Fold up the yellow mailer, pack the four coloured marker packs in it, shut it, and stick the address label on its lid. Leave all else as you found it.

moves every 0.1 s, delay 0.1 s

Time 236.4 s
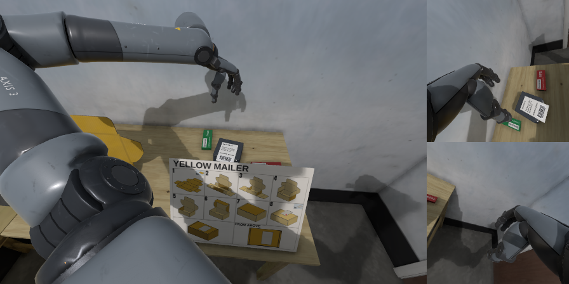C545 R629577283504600508549491587057t517510623i527583624m506584625r484583621e595601212 L511574389500600500420500441076t517500624i528408625m506407625r483408621e417517325 E543546

R500500499
hold
hold
hold
L494519511501507500500
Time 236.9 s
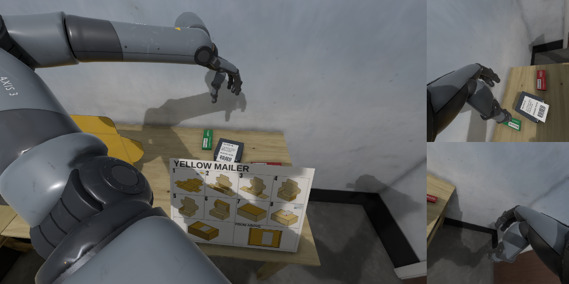C545 R629577283504600507549492587057t517510623i527583624m506584625r484583621e595601212 L511574389500600500420500441076t517500624i528408625m506407625r483408621e417517325 E543546

L489539522502513501500
L486549527503515501500
L486550528503515501500
L486549527503516500500
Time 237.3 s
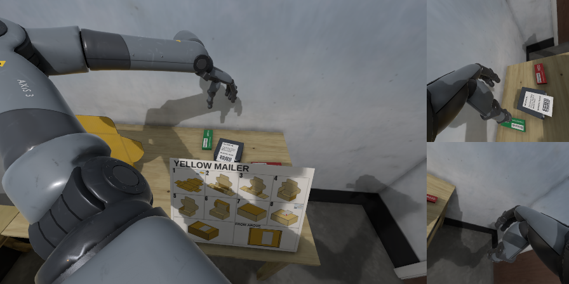C545 R629577283504600507549491587057t517510623i527583624m506584625r484583621e595601212 L506590398499600504410501456076t517500624i528408625m506407625r483408621e419526331 E543546

L486548525503516501500
L485547526503515501500
L485546526503515501500
L485545527504516501500
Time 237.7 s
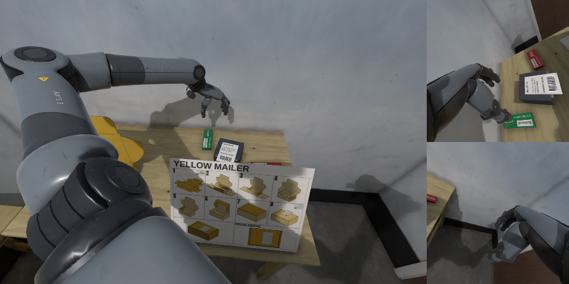C545 R629577283504600508549491587057t517510623i527583624m506584625r484583621e595601212 L500611410499600507402501478076t517500624i528408625m506407625r483408621e423540339 E543546

L485546526503516501500
L487547523503514501500
L490549520503512501500
L494552513502508501500e529535509
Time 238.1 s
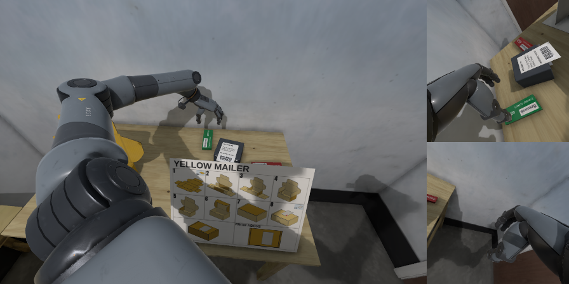C545 R629577283504600507549491587057t517510623i527583624m506584625r484583621e595601212 L495632421501599511400501501076t517500624i528408625m506407625r483408621e434559345 E543546

L498550508e528529506
L499531504501501501500
hold
L499499500
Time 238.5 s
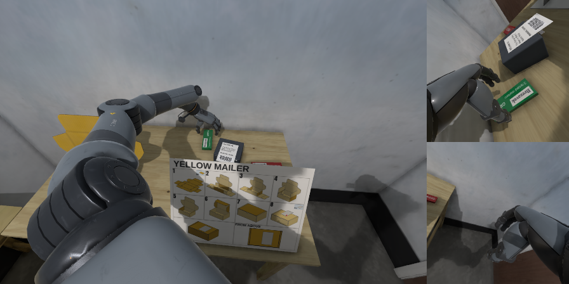C545 R629577283504600507549492587057t517510623i527583624m506584625r484583621e594601212 L494649423501599512400500506076t517500624i528408625m506407625r483408621e442567346 E543546

L499498500501500500500
hold
hold
L500511500500499500500
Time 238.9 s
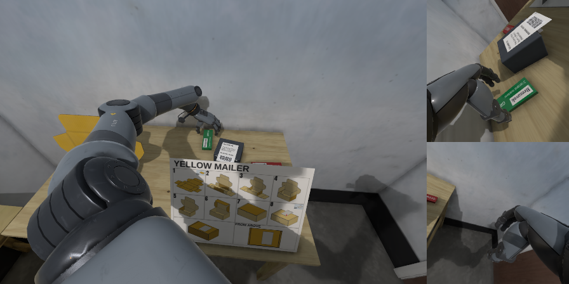C545 R629577283504600507549492587057t517510623i527583624m506584625r484583621e595601212 L494648424501599512400500507076t517500624i528408625m506407625r483408621e442567346 E543546

L500522499
L501526498500499500500
L502523499
L501515499500499500500
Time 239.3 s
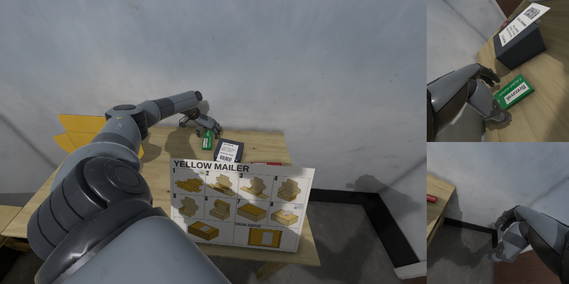C545 R629577283504600507549492587057t517510623i527583624m506584625r484583621e595601212 L494657423501599512400500505076t517500624i528408625m506407625r483408621e447573346 E543546

hold
hold
hold
hold
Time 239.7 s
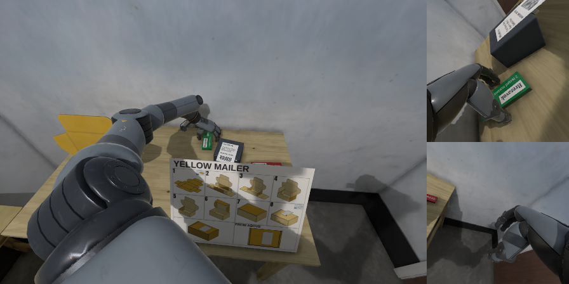C545 R629577283504600507549491587057t517510623i527583624m506584625r484583621e595601212 L494660423501599512400500505076t517500624i528408625m506407625r483408621e447574346 E543546

Lt500499500i500502500m500502500r500502500
Lt500493500i499507500m500508500r501508500
Lt500489500i499511500m500512500r501511500
Lt500490500i499511500m500512500r501511500
Lt500490500i499511500m500512500r501512500
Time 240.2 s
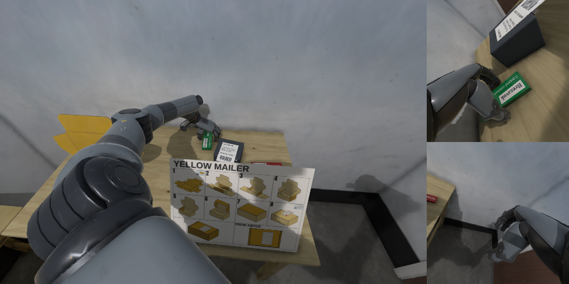C545 R629577283504600507549492587057t517510623i527583624m506584625r484583621e595601212 L494660423500599512400500505063t517494624i527415625m506414625r484415621e447574346 E543546

Lt500491500i499512500m500513500r501512500
Lt500491500i499507500m500506500r501507500
Lt500494499i500503499m500501499r500501500
Lt501478496i499509497m500504497r500503499
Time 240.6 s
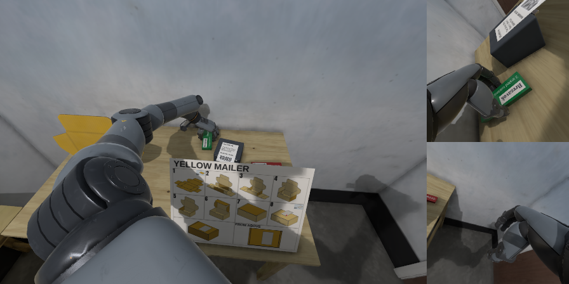C545 R629577283504600507549492587057t517510623i527583624m506584625r484583621e595601212 L494660423500599512400500505046t517488624i526425625m506425625r485426622e447574346 E543546

Lt502464490i499517495m500509496r500505499
L500496500t503462489i498520495m500511497
L499477501t503460488i498524494m500514496r500506499
L498455501t503461488
L498443500e474466501
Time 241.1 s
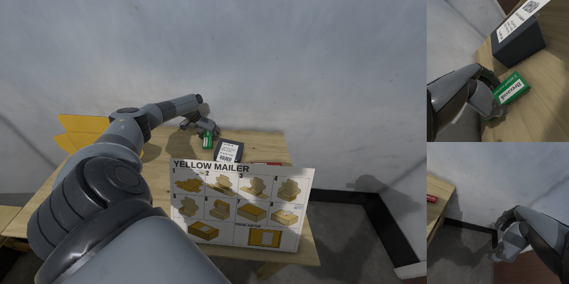C545 R629577283504600507549492587057t517510623i527583624m506584625r484583621e594601212 L494653423500599512400500504043t517485624i526426625m506425625r485426621e441568345 E543546

L501442497500499500500
L504443493500496500500
L506446488500494500500
L509449482500490499500i498525493m500512497r500504499
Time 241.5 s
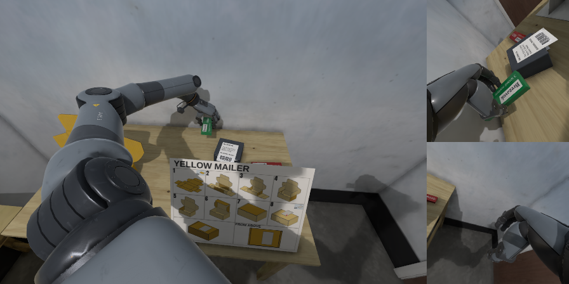C545 R629577283504600507549492587057t517510623i527583624m506584625r484583621e595601212 L494631422500599513400499502042t515484623i526425625m506427624r485431621e433556345 E543546

L511452476499486499500
L512456473499484500500t506463489r500504499
L514456471500483500500
L516456471499483499500
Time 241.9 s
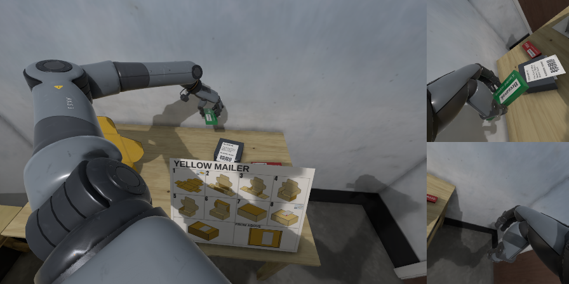C545 R629577283504600507549492587057t517510623i527583624m506584625r484583621e595601212 L499608411497599513402499479041t515483623i526425625m506427624r486435619e421534336 E543546

L516455471499483499500t506465489i498524493m500511497r500502500
L515455471499483500500
L514455471499483500500
L514454471500482500500t505466490r500500501
